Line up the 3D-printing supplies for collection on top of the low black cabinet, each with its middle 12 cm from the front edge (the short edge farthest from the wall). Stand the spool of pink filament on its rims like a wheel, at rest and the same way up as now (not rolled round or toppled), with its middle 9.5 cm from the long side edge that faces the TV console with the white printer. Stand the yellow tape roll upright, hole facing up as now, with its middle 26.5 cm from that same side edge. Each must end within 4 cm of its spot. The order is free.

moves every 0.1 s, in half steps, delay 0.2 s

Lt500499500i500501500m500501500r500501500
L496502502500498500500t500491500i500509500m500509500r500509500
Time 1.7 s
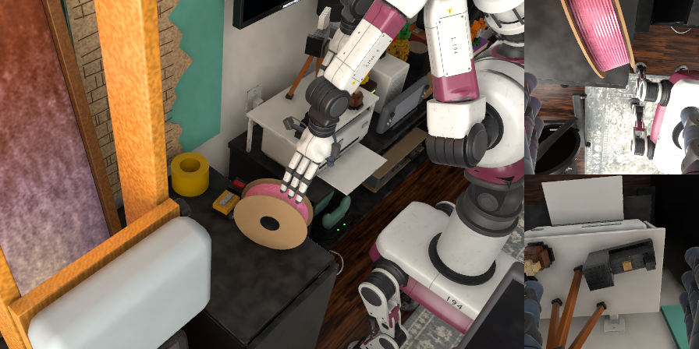C545 R570722568500600500432500426126t500425645i523574647m500574647r477574647e640632588 L545732479500600500567500574126t500576645i523426647m500426647r477426647e592614504

L487506505500492500500t500488500i500512500m500512500r500512500
L474510511500484500500t500489500i500511500m500511500r500511500
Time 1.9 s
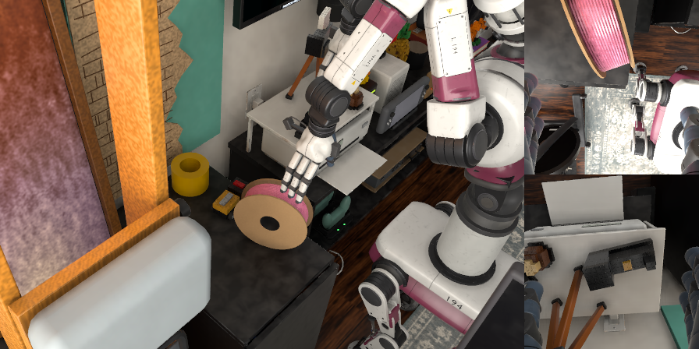C545 R570722568500600500432500426126t500425645i523574647m500574647r477574647e640632588 L545732479500600500567500574126t500575645i523427647m500427647r477427647e592614504

L462516517500476500500t500491500i500511500m500511500r500511500
L453520520500470500500t500493500i500504500m500504500r500504500
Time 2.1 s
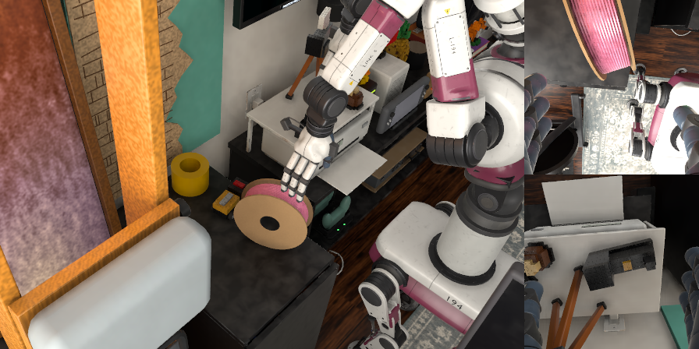C545 R570722568500600500432500426126t500425645i523574647m500574647r477574647e640632588 L544733480500600500564500576113t500567645i523436647m500436647r477436647e591615505

L447522522500468500500t500494500i500504500m500504500r500504500
L447522522500468502500t500501500
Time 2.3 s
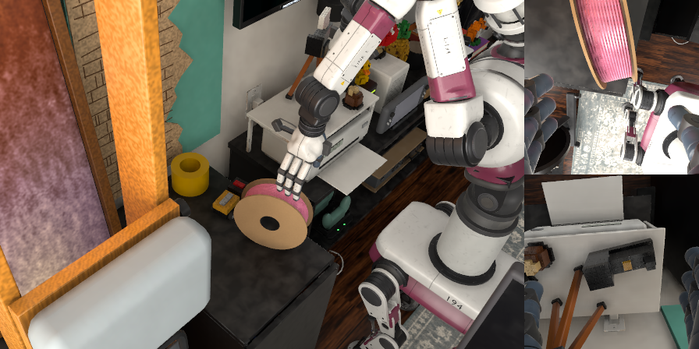C545 R570722568500600500432500426126t500425645i523574647m500574647r477574647e640632588 L539735482500600500557500582103t500562646i523441647m500441647r477441647e588618507

L451520522500470502500t500491502i500508501m500508501r500508501
L460516517502474502500t500499499i500502500m500502500r500502500
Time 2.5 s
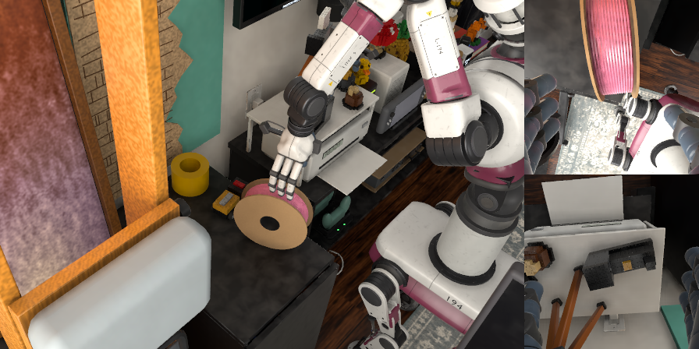C545 R570722568500600500432500426126t500425645i523574647m500574647r477574647e640632588 L533737484501600500547500588099t500559646i523443647m500443647r477443647e583621510

L472510513502482500500t500493500i500503500m500503500r500503500
L485506506500490500500t500485500i500507500m500507500r500507500
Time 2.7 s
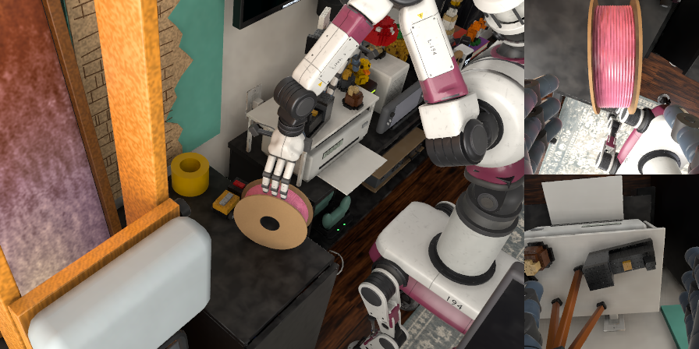C545 R570722568500600500432500426126t500425645i523574647m500574647r477574647e640632588 L528739486500600499537500593094t500558646i523446647m500446647r477446647e580625513

L494502503t500499500i500500499m500500499r500500499
Lt500504499i500497500m500497500r500497500
